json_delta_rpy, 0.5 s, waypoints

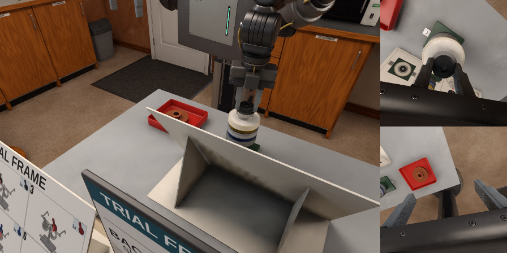R 455 -77 370, 0 0 -100, 0 -100 0, 110. L 393 328 175, 0 0 -100, -47 88 0, 37. Camera 921 571 553, -59 -50 -63, -65 76 1

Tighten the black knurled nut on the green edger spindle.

{"right": {"position": {"x": 0.2, "y": -0.6, "z": 0.0}}, "left": {"position": {"x": 0.7, "y": -0.3, "z": 1.2}, "rotation": {"roll": 0.0, "pitch": 0.0, "yaw": 1.5}, "grip": 0.46}}
